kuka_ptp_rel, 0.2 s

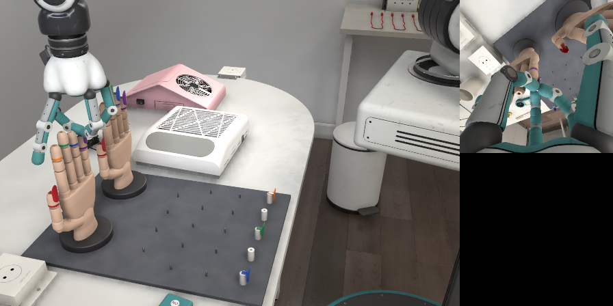R joints -37 47 71 0 63 -163, 588 402 213, 0 0 -100, -94 -33 0, 0, tips 0 -7 132, 98 -32 140, 6 6 133, -6 6 132, -98 -32 140. Torso joints 684. Camera -13 907 598, 44 -74 -50, -86 -51 -1

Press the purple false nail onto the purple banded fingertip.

PTP_REL {A1 0.02, A2 -0.07, A3 -0.03, A4 0.00, A5 0.11, A6 -0.02}
SET_thumb({thumb_x 0.0, thumb_y -1.3, thumb_z 1.1})
SET_index({index_x 1.2, index_y -0.3, index_z 0.1})
SET_middle({middle_x 2.5, middle_y 1.0, middle_z 1.1})
SET_ring({ring_x -1.7, ring_y 0.8, ring_z 1.5})
SET_little({little_x -0.5, little_y -0.4, little_z -1.6})
